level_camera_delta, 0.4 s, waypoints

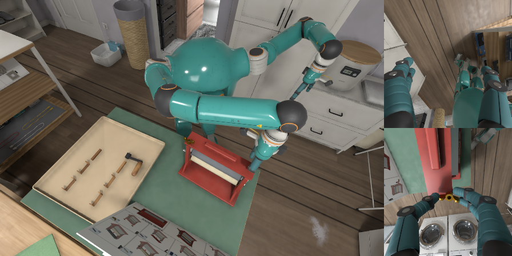R 228 535 259, 0 100 1, 52 -1 85, 30, tips 0 -25 146, 12 17 145, -12 28 147. L 554 600 655, 0 100 0, -76 0 -65, 126, tips 0 75 145, 12 -74 147, -12 -74 147. Base. Camera 782, 4 81 58, 100 -5 0

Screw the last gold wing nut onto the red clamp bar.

R500501501500536500485t500508498i500500500m500487497 L500500500 B500500500
